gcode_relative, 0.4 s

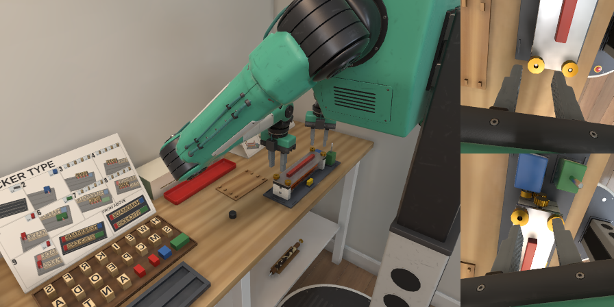R 319 -286 123, 0 0 -100, -91 -40 0, 35. L 340 -36 131, 0 -1 -100, -100 1 0, 35. Base. Camera -172 723 694, 61 -63 -49, -74 -67 -5

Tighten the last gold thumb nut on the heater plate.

T1 G91 G1 X15.9 Y0.3 Z5.1 A0.1 B-0.5 C-15.9 S34.9
T2 G91 G1 X0.9 Y0.3 Z0.4 A0.3 B-0.3 C0.1 S34.7
